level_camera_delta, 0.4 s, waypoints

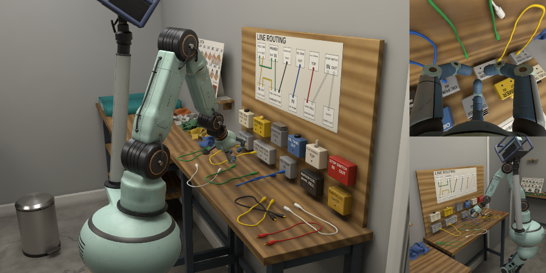R 111 606 1701, 40 74 54, 9 -62 78, 25, tips 0 -20 132, 18 10 133, -18 10 133. Base. Camera 714, -1 29 96, 100 2 0

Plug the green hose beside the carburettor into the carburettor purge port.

R490505519532559543501t500501500i500500500m500500500 B500500500
